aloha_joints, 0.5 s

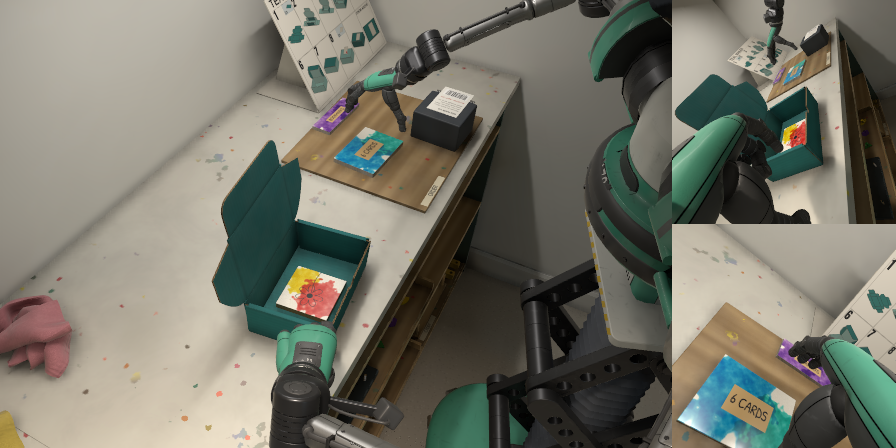R joints 44 88 -66 105 46 -42 63, 455 -473 110, 2 0 -100, 92 -38 1, 96, tips 15 -21 118, 21 115 119, 4 116 120, -13 116 117, -28 113 96. L joints 69 66 -85 90 140 -57 -89, 454 213 151, 4 -32 -95, -7 95 -32, 45, tips 15 -6 122, 15 -88 122, 6 -44 74, -10 -40 66, -22 -39 60. Torso joints 333. Base. Camera 373 690 906, 10 -71 -70, -99 -16 2
[1.210, 1.156, -1.486, 1.564, 2.440, -0.987, -1.545, 0.47, 0.015, -0.006, 0.122, 0.015, -0.088, 0.122, 0.006, -0.044, 0.074, -0.010, -0.040, 0.066, -0.022, -0.039, 0.060, 0.775, 1.539, -1.158, 1.830, 0.798, -0.733, 1.092, 1.00, 0.015, -0.021, 0.118, 0.021, 0.115, 0.119, 0.004, 0.116, 0.120, -0.013, 0.116, 0.117, -0.028, 0.113, 0.096, 0.333, 0.000, 0.000, 0.000]

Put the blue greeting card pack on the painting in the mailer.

[1.210, 1.156, -1.486, 1.563, 2.440, -0.987, -1.545, 0.47, 0.015, -0.005, 0.121, 0.015, -0.088, 0.123, 0.006, -0.044, 0.074, -0.009, -0.040, 0.066, -0.022, -0.039, 0.060, 0.704, 1.386, -1.230, 1.659, 0.610, -0.625, 1.220, 1.00, 0.015, -0.022, 0.118, 0.021, 0.115, 0.119, 0.004, 0.115, 0.121, -0.013, 0.115, 0.117, -0.028, 0.112, 0.096, 0.333, 0.000, 0.000, 0.000]
